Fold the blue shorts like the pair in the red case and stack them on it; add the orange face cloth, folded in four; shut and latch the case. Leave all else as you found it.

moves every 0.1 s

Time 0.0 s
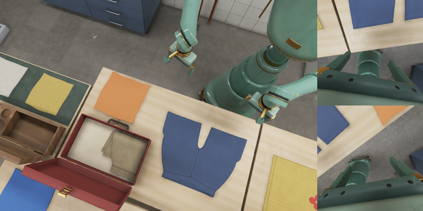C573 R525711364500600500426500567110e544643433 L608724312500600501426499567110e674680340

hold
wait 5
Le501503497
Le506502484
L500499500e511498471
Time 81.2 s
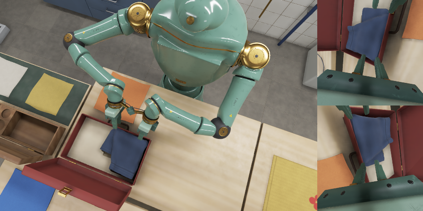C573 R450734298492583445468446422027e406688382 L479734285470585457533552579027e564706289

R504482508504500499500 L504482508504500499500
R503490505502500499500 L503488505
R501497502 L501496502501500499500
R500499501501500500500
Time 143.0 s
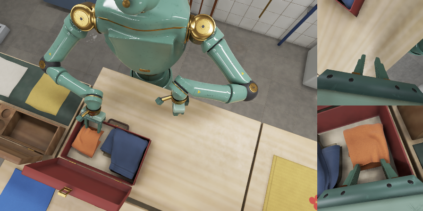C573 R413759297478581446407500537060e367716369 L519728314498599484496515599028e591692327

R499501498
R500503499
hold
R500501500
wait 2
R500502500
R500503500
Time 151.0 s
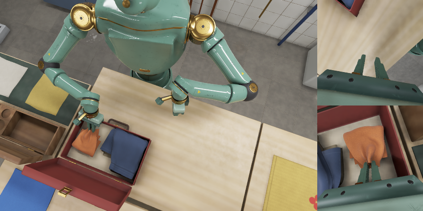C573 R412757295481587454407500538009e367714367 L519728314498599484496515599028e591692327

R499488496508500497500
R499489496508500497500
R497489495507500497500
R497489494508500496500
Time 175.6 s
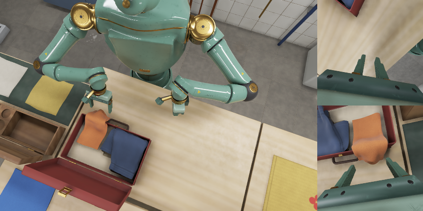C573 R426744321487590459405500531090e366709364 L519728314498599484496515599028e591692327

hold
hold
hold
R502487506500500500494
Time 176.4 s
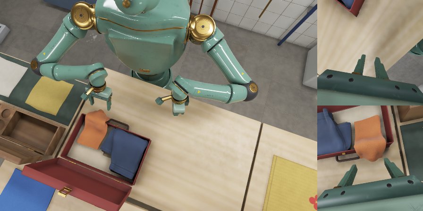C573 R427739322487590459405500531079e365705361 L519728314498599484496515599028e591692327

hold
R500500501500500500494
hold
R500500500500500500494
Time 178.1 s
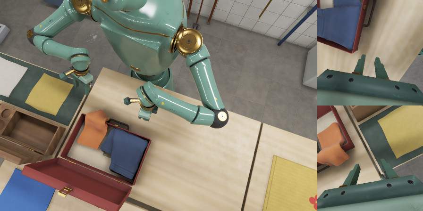C573 R400739346474590466420500560061e354705401 L485728308493599486528515595028e557692297

hold
hold
hold
hold
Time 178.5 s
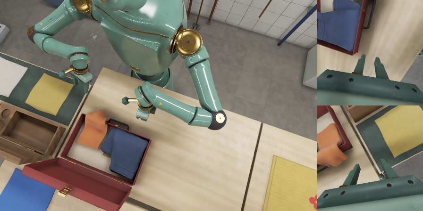C573 R399739347474590466420500561061e354705403 L484728308493599486529515594028e555692296

R499497497501496499494 L494500497501500501510
R499494493501492499500 L489500494502501502500
R499493492502490499494 L485499493503502503500
R499492492502489499500 L484499494503501503500
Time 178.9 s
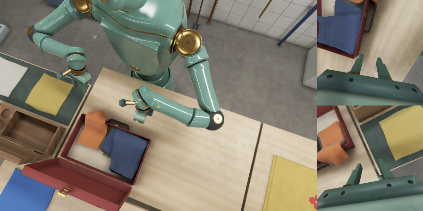C573 R399737344478591466415500552048e353705404 L480728306490599489530513594038e553694296

R499491491502488498494 L483500493503501503500
R499492491502487498500 L482500492503502504500
R499492490502486498496 L481499492503502504500
R499492488502486498500 L480499492504501504500
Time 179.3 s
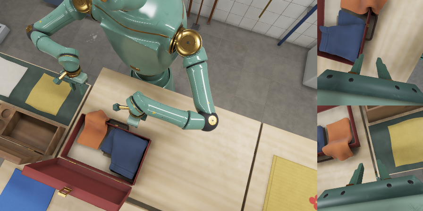C573 R398733340488593465406501534038e353704404 L472728302486599494532510594038e548697296

R500493487503485498500 L479500492504501504500
R500493487503485498500e503503494 L478500491504502504500e484513501
R500493486503484498500 L478500489504502505500
R500495485503483498500 L479501489504502505500
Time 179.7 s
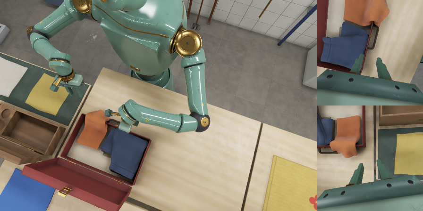C573 R398731334499595469401503512038e354705402 L462728298480598502534505594038e541701296

R500495484502483498500 L478502490504502505500
R500496484503483498500 L477501491504502505500
R500497483503482498500 L476501491504502505500
R501499483502482498500 L476501491504502505500
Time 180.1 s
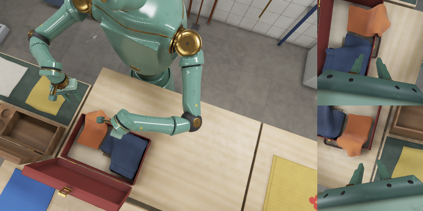C573 R398729326510596474401506485038e356705396 L452729293473596509537501593038e533705297

R501500481501483500500e511506483 L477501491504501505500
R500500479500482501500e513506480 L478502490503501505500
R500501478500482502500e513504480 L478505490502500504500
R500502477500482502500e514503479 L476507490501500504500
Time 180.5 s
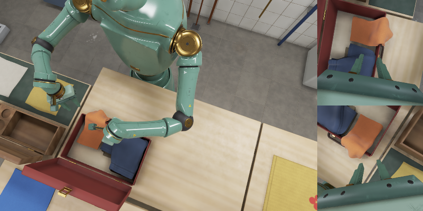C573 R398729317516597480409506459038e361707388 L442730289468593515538498592038e524707298

R500504476500482502500 L476509491500500503500
R501506475499482502500 L476511491500500503500
R502507475499483502500 L477513490500499504500
R503507475499484502500 L479514491501499504500
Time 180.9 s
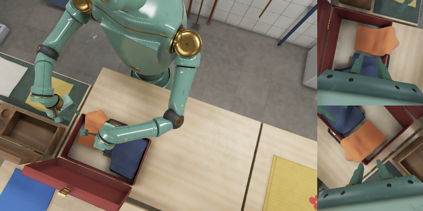C573 R398732306519597485424505436038e368708378 L431735285463591517538498592038e515710301

R503507477499484502500 L481514493501500503500e482508510
R502508479499484502500 L483514495500500503500
R501509480500484502500 L485514496
R501509482500485502500 L489515496499499502500
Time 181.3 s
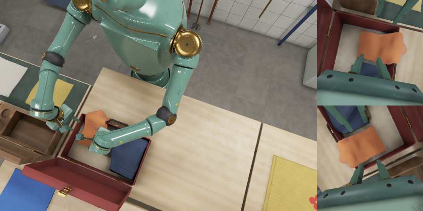C573 R399736296521597490442504419038e377707369 L423742282460590519539498592038e508713305

R502509485499487502500e519502486 L491516498
R503512487498489502500 L491516499
R503520490498492502500 L493517499500500500500
R503528492499494502500 L495517498
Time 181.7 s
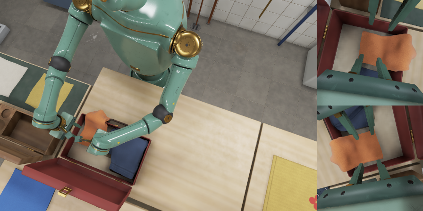C573 R400742291520598493457502410038e384709364 L420749282459589518538498592038e504715307

R502532492499495501500 L497515499
R501530492498496501500 L498512500
R500518496 L499507500
hold
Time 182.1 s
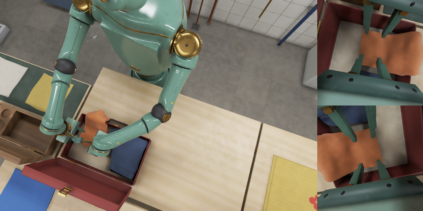C573 R401754288520598493463501407038e389711363 L418755281459589518538498592038e503716308

L500499501
hold
hold
hold
R500502500 L500501500
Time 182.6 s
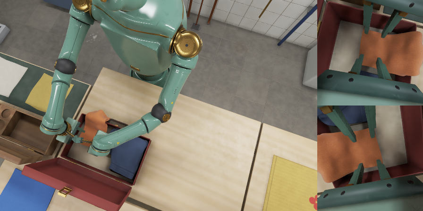C573 R401754288520598492462500407038e389712364 L418755281459589518538499592038e503716308

R500505500 L500504500
R500508500 L500506501
R500509501 L500507501
R500509501 L500508501
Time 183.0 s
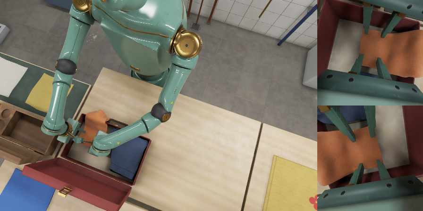C573 R400757287520598492462500407038e389713364 L418757281459589518538499592038e503717309

R500509501 L500508501
R500507501 L500507500
R499506501 L500506499
R499504501
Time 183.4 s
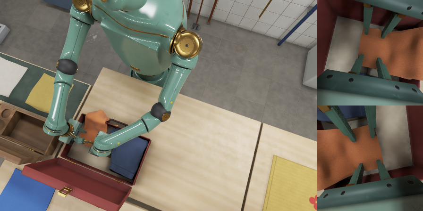C573 R400760288520598492462500407038e390713364 L418760281459589518538499592038e502717310

L501503500
hold
hold
R499503501501500500497 L501503499500500500497
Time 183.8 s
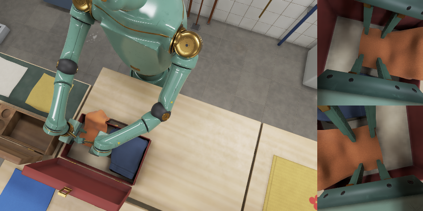C573 R400760288520598492462500407038e390713364 L418760281459589518538499592038e502717310

L500502499
R499502500500500500497 L500502499500500499497
hold
R499502500500500500497 L501502500500500500497
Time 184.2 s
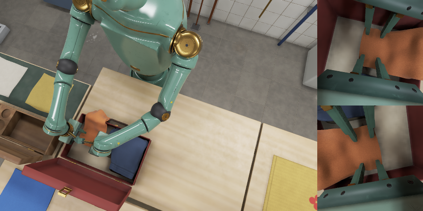C573 R400760288520598492462500407033e390713364 L418760281459589518538499592032e502717310

hold
R499502501500500500497 L501503500500500500497
hold
R499503500500500501497 L501502500500500499497
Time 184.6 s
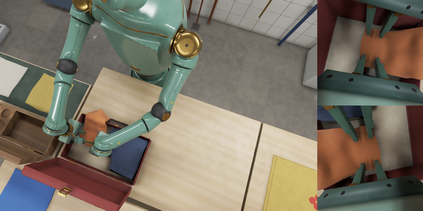C573 R400760288520598492462500407028e390713364 L418760281458589518538499592027e502718310

hold
R499502501501500500497 L500503499500500499497
hold
R499502500500500500497 L501502499500500500497
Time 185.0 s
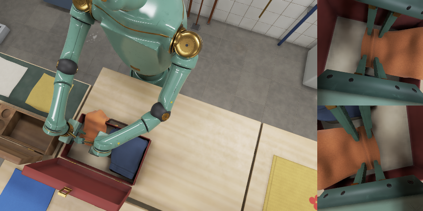C573 R400760288520598492462501407023e390713364 L418760281459589519539499592022e502717310

hold
R500502500500500500497 L501503500500499499497
hold
R499502501500500500497 L501502500499500500497
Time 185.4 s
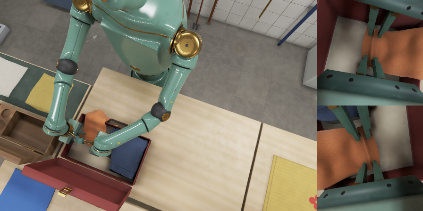C573 R400760288520598492462500407018e390713364 L418760281459589518538499593017e502717310

hold
R499502500500500501497 L501503500500500499497
hold
R499502500500500500497
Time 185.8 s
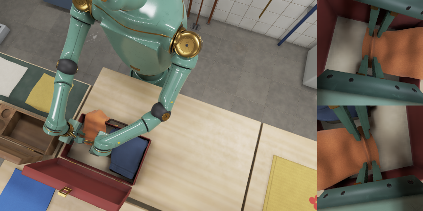C573 R400760288520598492462500407014e390713364 L418760281458589518538499592013e502717310

hold
hold
hold
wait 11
R499497501501500500497 L500497499500500500497
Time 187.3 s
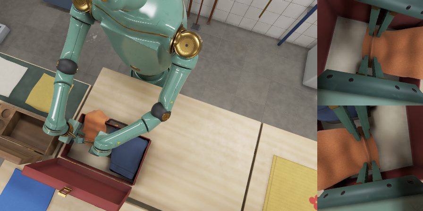C573 R400760288520598492462500407012e390713364 L418760281458589518538499592013e502717310

R499491500 L500491499500500500506
R499486499500500501497 L500486498
R500483500 L500483498
R499482500 L500481499
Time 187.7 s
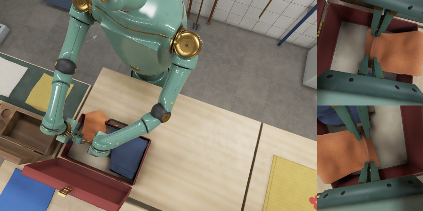C573 R400754287519598492462500407006e389712364 L418754280458589518538499592012e502716308

R498481499 L501481500
R498479498499500500497 L501480499499500500506
R499478498498500501500 L501479498498500500500
R499477498498500501500 L500477497498500500506
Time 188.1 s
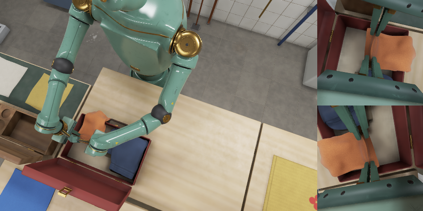C573 R400745286519598490462498407005e387709363 L418745280458589516538501593009e503713306

R499477498498500501500 L499477497498500501500
R499477498498500501500 L499477498497500501500
R499476497498500501506 L500476498497500501500
R500476498498500501500 L500476498498500501500
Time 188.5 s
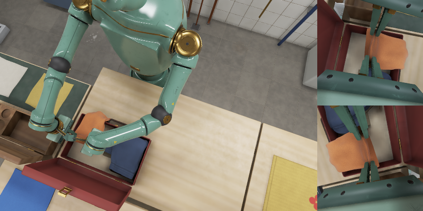C573 R399735285518598487462495408006e386704361 L417735278456589513538505592009e503709304

R500476498497500501500 L499475497498500501500
R499476497497500501500 L498474497498500501500
R499476497498500501500 L497474497497500501500
R499476497498500501500 L498475496497500501500
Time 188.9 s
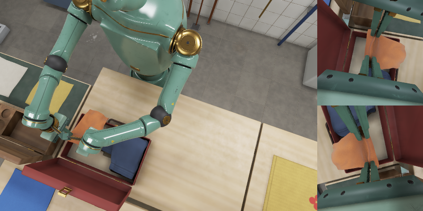C573 R399724284516597483462491408006e384699360 L416724277455589509538509592009e502703301

R498476497498500501500 L499477495
R498477497498500501500 L499477495498500501500
R498479497498500501500 L498478496497500501500
R499479496497500501500 L499479496497500501500
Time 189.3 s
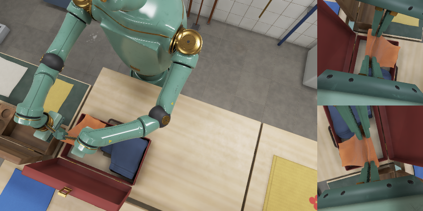C573 R398715282515597480462487408006e383693358 L416714275454589507538513592009e501697300

R499480496 L499480497
R499481496498500501500e504489495 L499481497498500500500
R499482496498500501500e504491496 L499482498498500500500e495491500
R499484497498500501500 L500485499498500501500
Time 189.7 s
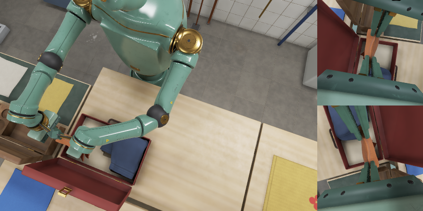C573 R397707280514596478462484409006e384688356 L415706273453588505537515591009e499692299

R499487498 L500488498
R499492499499500501500 L500492498
R500497500
L501499501
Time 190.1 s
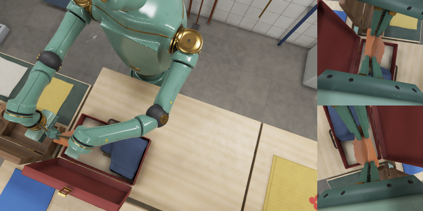C573 R397704279513596477463483409005e384686356 L415704273453588504537516591009e498690299

hold
hold
hold
hold
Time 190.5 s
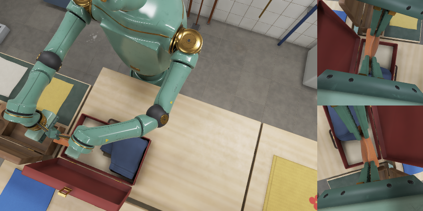C573 R397704279513596477463483409005e384686356 L415704273453588504537516591009e498691298

R500499501
hold
hold
hold
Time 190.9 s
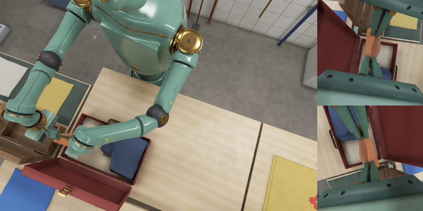C573 R397704279513596477463483409005e384686356 L415704273453588504537516591009e498691298

hold
hold
hold
hold
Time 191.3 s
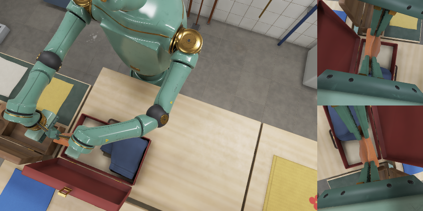C573 R397704279513596477463483409005e384686356 L415704273453588504537516591009e498691298

hold
hold
hold
hold
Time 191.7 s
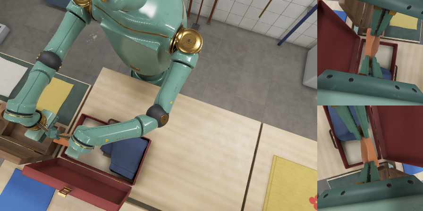C573 R397704279513596477463483409005e384686356 L415704273453588504537516591009e498691298

hold
hold
hold
hold
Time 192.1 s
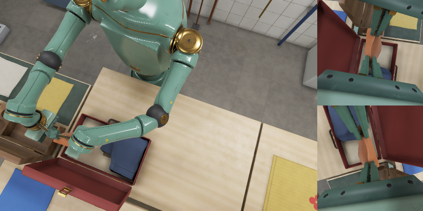C573 R397704279513596477463483409005e384686356 L415704273453588504537516591009e498691298

R500499501
hold
hold
hold
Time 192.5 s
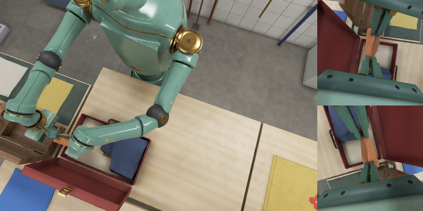C573 R397704279513596477463483409005e384686356 L415704273453588504537516591009e498691298

hold
hold
hold
hold
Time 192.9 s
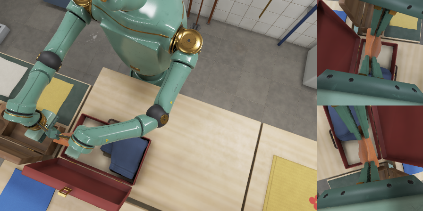C573 R397704279513596477463483409005e384686356 L415704273453588504537516591009e498691298

hold
hold
hold
hold
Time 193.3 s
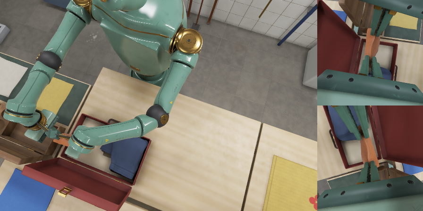C573 R397704279513596477463483409005e384686356 L415704273453588504537516591009e498691298

hold
hold
hold
hold
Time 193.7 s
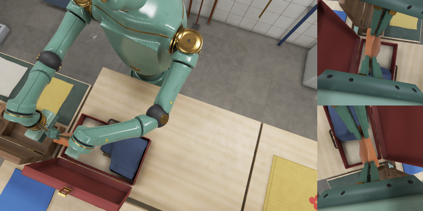C573 R397704279513596477463483409005e384686356 L415704273453588504537516591009e498691298

R498499497498500501500 L499499496498500501500
R497500494497500501500 L498499492496500501500
R496500492496500502500 L497500490496500501500
R495500491495500503500 L496500489495500502506
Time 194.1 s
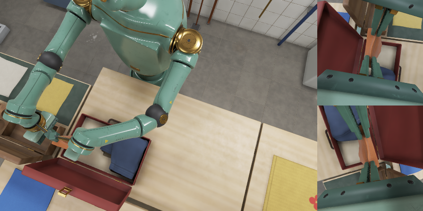C573 R396704276512595472463478410005e385686355 L414704269451587500537521590008e498690299

R495500490495500503500 L497499489494500502500
R495500490494500502500 L498499489494500502500
R496499490494500502500 L498499489494500502500
R496500491494500503500 L497500490494500502500
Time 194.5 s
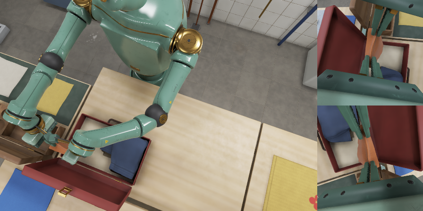C573 R394704272509593465464470411005e386687355 L412704264448585493537529588008e497691299

R496501492494500504500 L497501491494499502500
R497502493493501503500 L498501492493499503500
R497504493493501503500 L498505493492500503500
R497507493493500503500 L499509494493500502500
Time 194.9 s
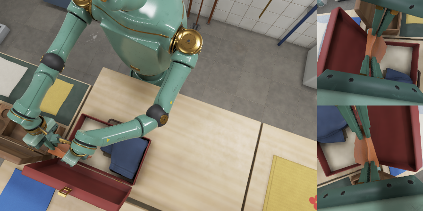C573 R393706268505590456465461415005e386690356 L411706261445582485535539585008e498693299

R497510494493500503500 L499513495493500502500
R498513497493500503500 L500516497494500503500
R501513504 L502514504496500502500
R504513512 L504512511
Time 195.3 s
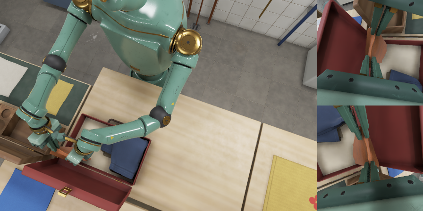C573 R393711268502586450467453418005e384697359 L411712261443579479534546582008e501700300

R506513518 L507511516
R507513520 L508511518
R508512519502500500500 L509511518502500499500
R507512518503500499500 L509511517
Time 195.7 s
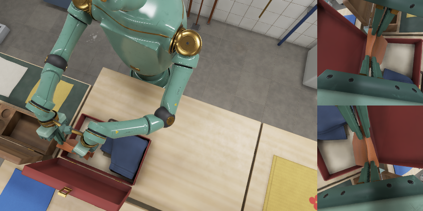C573 R396717276503587451466454418005e381705364 L414717269443580480534545583008e506706301

R506511517e499513509 L508511516502500499500
R505512517502500500500e499513509 L507512516503500498500
R505512516503500500500 L507511515503500498500
R505512515504500499500 L507511514503500498500
